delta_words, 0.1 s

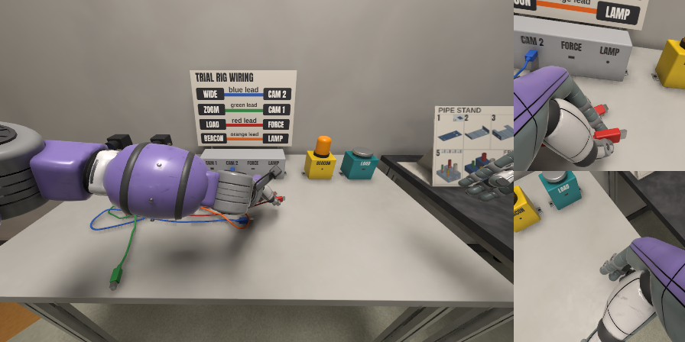R 347 151 214, -66 75 5, 62 50 60, 96, tips 15 -12 123, 21 106 124, 4 106 125, -13 107 122. L 52 333 384, 61 77 20, 31 0 -95, 1, tips 16 -34 124, 16 -55 125, 7 -44 65, -10 -42 58. Base. Camera 393, 0 52 85, 100 0 0

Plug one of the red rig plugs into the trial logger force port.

R right 0i500500500r500500500 L up 3 close 1t501494498i501506498m500500500r500500500 B500500500
